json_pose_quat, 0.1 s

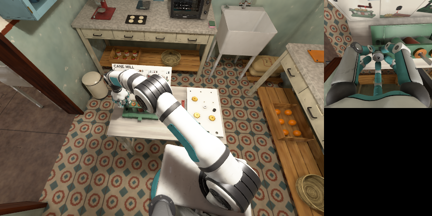R 455 571 107, 0 -1 -100, -75 -66 0, 36, tips 0 -25 147, 24 -8 146, 15 21 146, -15 21 147, -25 -8 146. Base. Camera 7 205 925, 49 10 -87, 20 -98 0
{"arm": {"position": [0.455, 0.571, 0.107], "rotation": [0.003, 0.911, -0.413, 0.001], "gripper": 0.036, "thumb": [0.000, -0.025, 0.147], "index": [0.024, -0.008, 0.146], "middle": [0.015, 0.021, 0.146], "ring": [-0.015, 0.021, 0.147], "little": [-0.025, -0.008, 0.146]}, "base": [0.000, 0.000, 0.000]}

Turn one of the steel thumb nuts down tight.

{"arm": {"rotation": [0.003, 0.910, -0.414, 0.001], "gripper": 0.026, "thumb": [0.000, -0.021, 0.147], "index": [0.020, -0.007, 0.146], "middle": [0.012, 0.017, 0.146], "ring": [-0.012, 0.017, 0.147], "little": [-0.021, -0.007, 0.146]}}
